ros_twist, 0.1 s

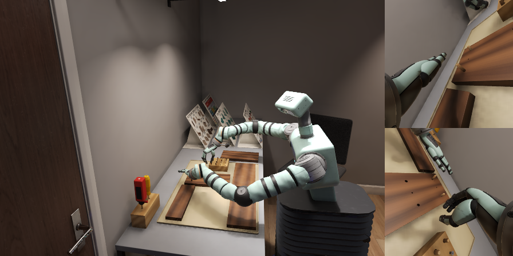R 612 -170 91, 3 2 -100, 92 40 3, 16, tips 12 25 104, 20 54 106, 6 54 105. L 706 8 35, 24 -22 -95, -69 65 -32, 24, tips 47 -87 62, 22 -120 81, 3 -129 86. Base. Camera 349 1390 821, 21 -93 -31, -98 -21 -4

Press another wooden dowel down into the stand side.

right_twist: {linear: {x: -0.113, y: -0.182, z: -0.028}, angular: {x: -0.03, y: 0.07, z: -0.48}}
right_gripper: {position: 0.016}
right_thumb: {thumb_x: 0.000, thumb_y: 0.000, thumb_z: 0.000}
right_index: {index_x: 0.000, index_y: 0.000, index_z: 0.000}
right_middle: {middle_x: 0.000, middle_y: 0.000, middle_z: 0.000}
left_twist: {linear: {x: -0.003, y: -0.184, z: -0.047}, angular: {x: -0.08, y: -0.06, z: 0.13}}
left_gripper: {position: 0.025}
left_thumb: {thumb_x: 0.000, thumb_y: 0.000, thumb_z: 0.000}
left_index: {index_x: 0.000, index_y: 0.000, index_z: 0.000}
left_middle: {middle_x: 0.000, middle_y: 0.000, middle_z: 0.000}
cmd_vel: {linear: {x: 0.000, y: 0.000}, angular: {z: 0.00}}
